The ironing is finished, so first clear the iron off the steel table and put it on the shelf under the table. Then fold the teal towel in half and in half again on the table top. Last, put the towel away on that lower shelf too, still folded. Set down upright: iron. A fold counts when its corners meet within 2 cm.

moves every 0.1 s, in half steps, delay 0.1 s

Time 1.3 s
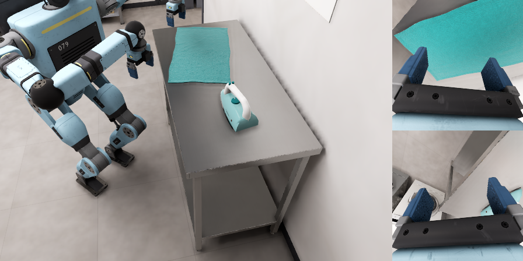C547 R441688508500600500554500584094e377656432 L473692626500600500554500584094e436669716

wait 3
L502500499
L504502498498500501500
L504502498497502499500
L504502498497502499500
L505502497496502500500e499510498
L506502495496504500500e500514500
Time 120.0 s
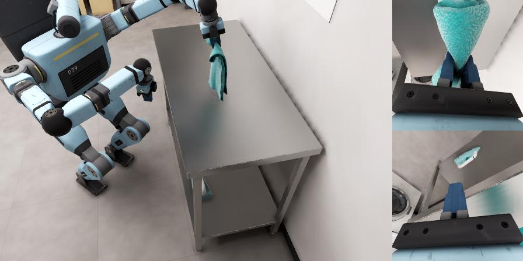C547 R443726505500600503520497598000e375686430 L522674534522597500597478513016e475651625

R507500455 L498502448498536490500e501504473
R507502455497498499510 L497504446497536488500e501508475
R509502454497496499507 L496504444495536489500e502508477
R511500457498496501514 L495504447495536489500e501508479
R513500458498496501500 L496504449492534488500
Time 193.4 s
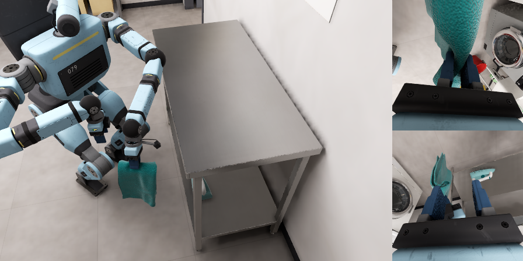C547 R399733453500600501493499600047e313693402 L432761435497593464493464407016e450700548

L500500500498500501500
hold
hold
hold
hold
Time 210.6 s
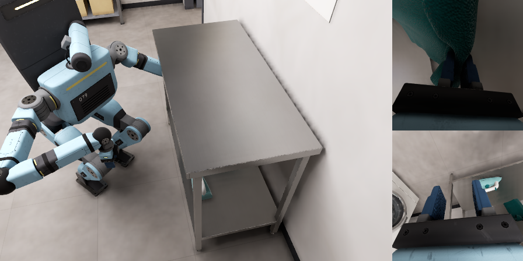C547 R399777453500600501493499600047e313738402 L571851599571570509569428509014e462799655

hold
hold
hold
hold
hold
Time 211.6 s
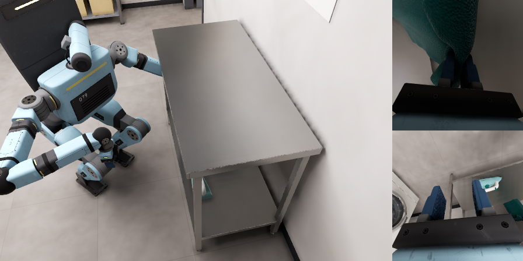C547 R399777453500600501493499600047e313738402 L571851599571570509569428509014e462799655

L469516495502500499500
L457522494
L453524494
L453526494
L453526494
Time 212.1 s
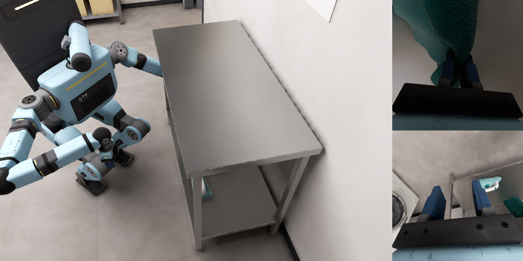C547 R399777453500600501493499600047e313738402 L561857597571570510569428509014e458802659

L450528493
L448528493
L448528493
L450530493e484510514
L450532493501500502500
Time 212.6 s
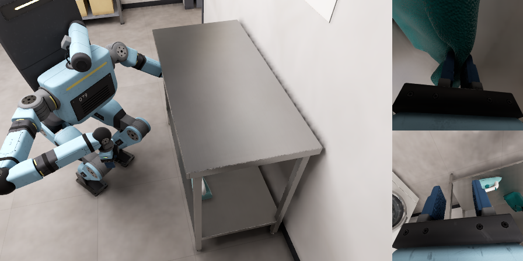C547 R399777453500600501493499600047e313738402 L547865595571570510569428509014e452807664

L448534493500500504500
L446536492499500507500
L446540494500500509500
L447542492501500511500
L446544492499500512500
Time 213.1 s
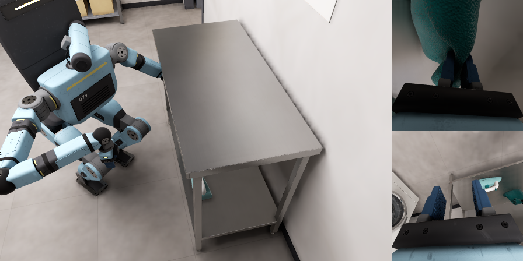C547 R399777453500600501493499600047e313738402 L534874594567573510573432510014e447810667

L446542492498502514500
L444544493499502516500
L446542492499500516500
L446542492498500519500
L446540492498500519500
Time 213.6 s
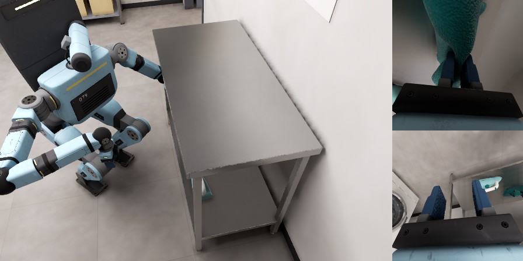C547 R399777453500600501493499600047e313738402 L517887591556583508582444511014e442814667

L446540492497500521500
L447538492497500521500
L447536492497500521500
L446538494496500524500
L449538495496500524500
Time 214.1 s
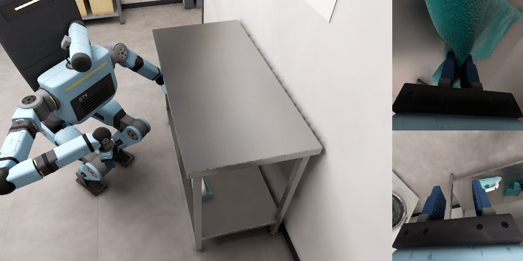C547 R399777453500600501493499600047e313738402 L502898589539592506591461512014e438818667

L450536493498500523500
L452534492498500523500
L460530495498500519500
L467526496499500516500
L474524497498500514500
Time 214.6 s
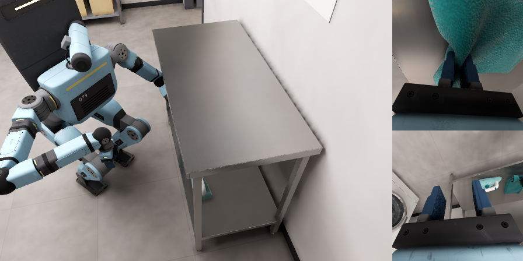C547 R399777453500600501493499600047e313738402 L490907588521598504597478513014e435821665

L479522497497500512490
L481522498497500512500
L481522498499498512494
L483520497499500512494
L484518499499500512494
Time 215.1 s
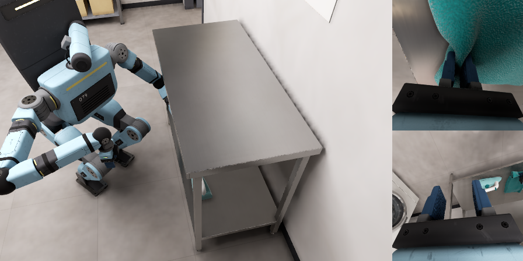C547 R399777453500600501493499600047e313738402 L484913587510599502599490514013e433823663

L491510500499500507500
hold
hold
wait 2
L500500500501500493500
L499498498502500486500
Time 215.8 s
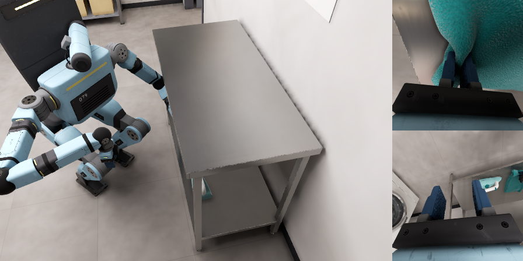C547 R399777453500600501493499600047e313738402 L482916587506600501599494513013e433823662

L496496497501500479500
L497496499502500477500
L497496499503500474500
L499496498504500471500
L499496498504500471500
